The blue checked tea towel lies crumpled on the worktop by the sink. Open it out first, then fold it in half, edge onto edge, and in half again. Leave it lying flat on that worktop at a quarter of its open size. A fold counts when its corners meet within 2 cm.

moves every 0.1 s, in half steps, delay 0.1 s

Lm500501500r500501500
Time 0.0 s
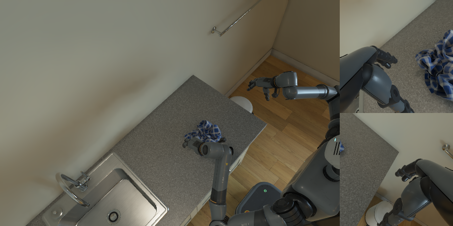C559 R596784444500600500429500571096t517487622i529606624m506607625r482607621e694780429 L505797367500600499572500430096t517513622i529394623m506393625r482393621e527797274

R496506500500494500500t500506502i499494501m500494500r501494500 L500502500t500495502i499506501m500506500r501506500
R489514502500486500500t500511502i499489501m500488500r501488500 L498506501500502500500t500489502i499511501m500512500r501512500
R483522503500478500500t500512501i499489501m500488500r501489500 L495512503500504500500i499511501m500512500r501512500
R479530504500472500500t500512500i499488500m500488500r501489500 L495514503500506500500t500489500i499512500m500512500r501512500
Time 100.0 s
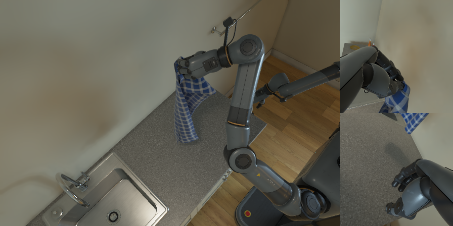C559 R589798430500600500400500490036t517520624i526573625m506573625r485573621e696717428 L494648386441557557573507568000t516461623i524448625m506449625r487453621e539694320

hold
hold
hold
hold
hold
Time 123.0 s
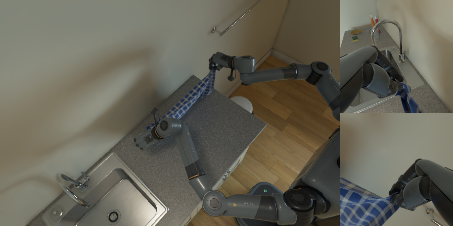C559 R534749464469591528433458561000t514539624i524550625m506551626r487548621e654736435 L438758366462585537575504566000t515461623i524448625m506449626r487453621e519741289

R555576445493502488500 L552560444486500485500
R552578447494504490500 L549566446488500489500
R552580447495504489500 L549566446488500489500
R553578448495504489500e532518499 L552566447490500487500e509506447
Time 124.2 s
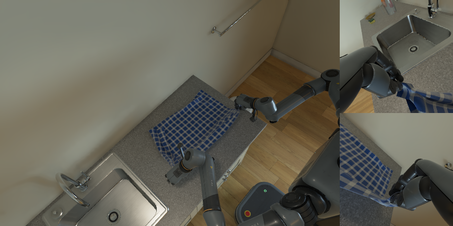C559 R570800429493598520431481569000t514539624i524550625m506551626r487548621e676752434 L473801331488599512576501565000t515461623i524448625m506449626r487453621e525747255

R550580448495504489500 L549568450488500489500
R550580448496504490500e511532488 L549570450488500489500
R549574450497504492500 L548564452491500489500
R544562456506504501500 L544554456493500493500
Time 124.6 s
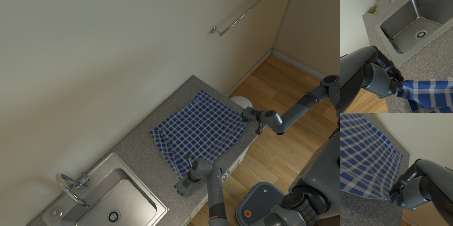C559 R581818418501598517432488572000t514539624i524550625m506551626r487548621e679760431 L485816320496600504576501565000t515461623i524448625m506449626r487453621e529748249

R539550461515502509500 L538544462495500496500
R537542465522502517500 L534536467
R534538467525502522500 L530534469499500498500e508490483
R532536468525502525500 L529532470
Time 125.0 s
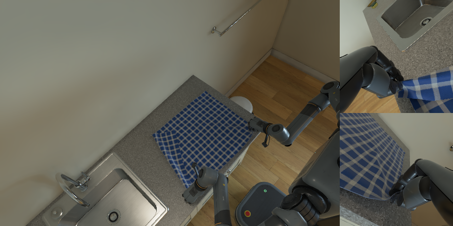C559 R590829410495596527434477571000t514539624i524550625m506551626r487548621e683769426 L494826312500600500576500565000t515461623i524448625m506449626r487453621e532748244

R529532470523502521500 L526528474
R517520482513502513500 L517516485
hold
hold
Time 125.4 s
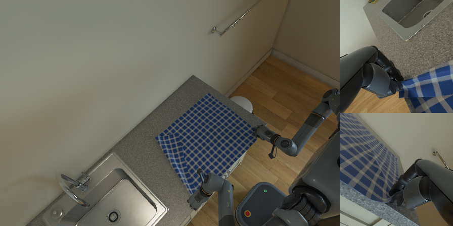C559 R595835404482589541440457567000t514539624i524549625m506551626r487548621e686776421 L499832306500600500576500565000t515461623i524448625m506449626r487453621e533747242

R499500503500500500500
L500500500
hold
hold
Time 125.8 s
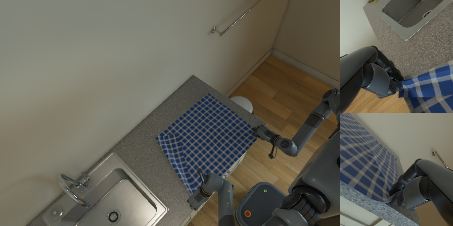C559 R595835404481589542440456567000t514539624i524549625m506551626r487548621e686776421 L499832307500600500576500565000t515461623i524448625m506449626r487453621e533747242

hold
hold
R501500502 L501500502
Re495496503
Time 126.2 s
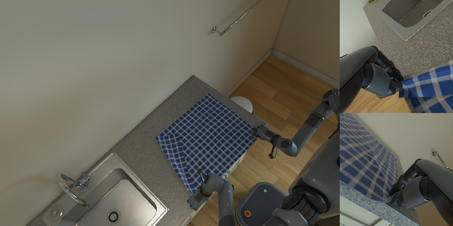C559 R595835404482589541440456567000t514539624i524549625m506551626r487548621e686776421 L499832306500600500576500565000t515461623i524448625m506449626r487453621e533747242

hold
L500500500
hold
Lt506471486i499516492m500510494r500498500
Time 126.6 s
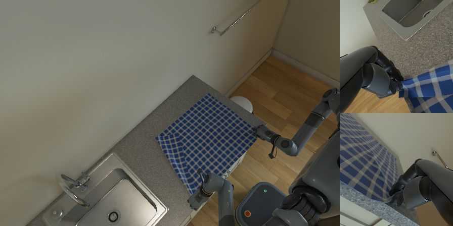C559 R595835404481589542440456567000t514539624i524549625m506551626r487548621e686775422 L499832307500600500576500565000t515461623i524448625m506449626r487453621e533747242

Lt503489495i500501498m500497498r499493500
Lt502511500i501485500m500484499r498476502
Lt501519501i502481500m500481499r498477500
Lt501522501i502481500m500483499r498483500
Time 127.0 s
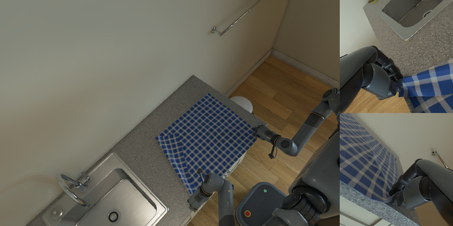C559 R595835404482589541440456567000t514539624i524549625m506551626r487548621e686775422 L499832307500600500576500565008t517464623i525440625m506439624r486437623e533747242

Lt500512500i501491500m500491500r499494499
Lt500504500m500497500r500498499
hold
Lt500499500
hold
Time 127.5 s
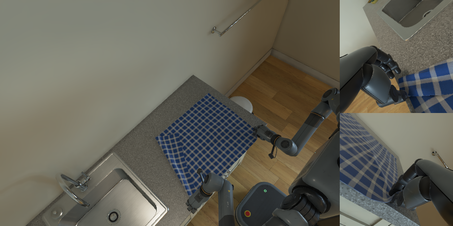C559 R595835404482589541440456567000t514539624i524549625m506551626r487548621e686775422 L499832307500600500576500565037t517480624i526426625m506427624r485427621e533747242

R497490502498500497500 L500496500501502502500
R490472506491500489500 L497488499501508502500
R481450512484500482500 L496478500500516500500
R476436515481498477500e484460527 L494470499500522500500
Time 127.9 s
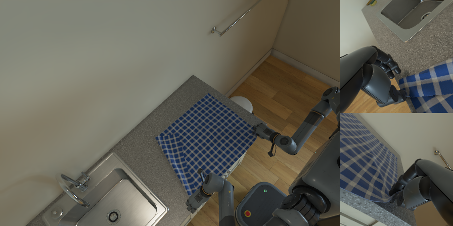C559 R594831405487592537438463569000t514539624i524549625m506551626r487548621e686774423 L499830307500600500579500562037t517480623i526427625m506427624r485427621e533746241

R473428517477498474500e476454529 L493466500500524500500
R471426518476498473500e470456528 L493466500500524500500
R473426517476498473500e464458525 L493468500500524500500
R473426517476498473500 L494468501500524500500
